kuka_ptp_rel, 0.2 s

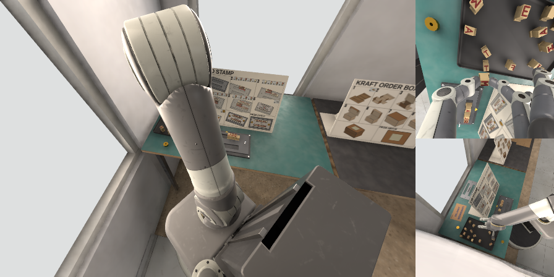R joints -9 14 -30 115 -19 60 10, 484 -185 92, -4 -16 -99, 71 -70 8, 15, tips 0 -21 176, 30 106 171, 0 17 178, -30 104 172. Torso joints 618. Base. Head -42 54. Camera -6 108 678, 43 -40 -81, -68 -74 0

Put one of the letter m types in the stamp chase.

PTP_REL {A1 -3.28, A2 -8.04, A3 -0.92, A4 9.20, A5 -4.52, A6 -1.58, A7 8.99}
GRIP(0.0)
SET_index({index_x 0.0, index_y -2.7, index_z 1.4})
